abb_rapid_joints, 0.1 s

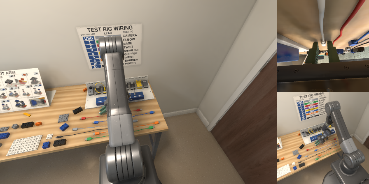R joints 2 64 86 68 58 36, 508 138 17, 0 79 -62, -100 1 0, 20. Torso joints 530. Base. Head -12 44. Camera -87 -17 755, 70 -15 -70, -21 -98 0
MoveAbsJ [1.7,63.9,86.5,67.8,58.0,35.6], vmax, fine, tool0;
g_MoveTo 19.8;
Set_torso [529.9];
Set_base [0.0,0.0,0.0];
Set_head [-12.0,44.1];

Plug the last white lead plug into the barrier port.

MoveAbsJ [1.7,63.9,87.3,68.9,57.4,35.0], vmax, fine, tool0;
g_MoveTo 0.0;
Set_base [0.1,0.0,0.0];
Set_head [-11.9,43.9];
